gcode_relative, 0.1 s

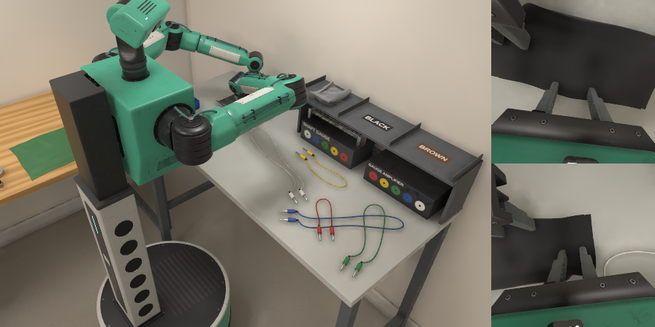R 611 120 861, 36 0 -93, -2 -100 -1, 23. L 678 215 855, -9 -1 -100, 0 100 -1, 50. Base. Camera -405 -1060 1891, 49 59 -64, 77 -64 0

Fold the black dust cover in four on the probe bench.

T1 G91 G1 X-5.5 Y0.8 Z-0.2
T2 G91 G1 X0.0 Y0.0 Z0.0 A0.0 B0.0 C0.0 S47.2
